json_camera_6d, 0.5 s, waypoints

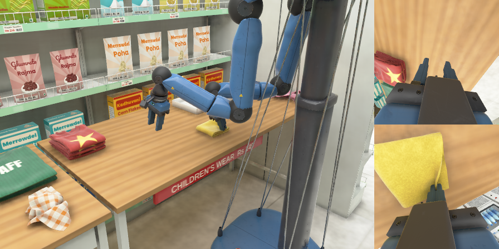R 178 13 1545, 27 77 57, 71 -56 42, 4. L -134 0 1294, -17 81 55, 68 50 -53, 40. Base. Camera 1454, -1 -92 -40
{"right": {"position": [0.178, 0.013, 1.545], "rotation": [-0.649, -0.295, 0.701, 0.712, -0.561, 0.423], "gripper": 0.004}, "left": {"position": [-0.134, 0.000, 1.294], "rotation": [0.713, -0.287, 0.640, 0.681, 0.505, -0.531], "gripper": 0.040}, "base": [0.000, 0.000, 0.000]}

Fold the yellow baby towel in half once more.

{"right": {"position": [0.176, 0.015, 1.544], "rotation": [-0.650, -0.292, 0.701, 0.711, -0.560, 0.425], "gripper": 0.006}, "left": {"position": [-0.134, 0.000, 1.295], "rotation": [0.713, -0.287, 0.640, 0.680, 0.506, -0.531], "gripper": 0.040}, "base": [0.000, 0.000, 0.000]}
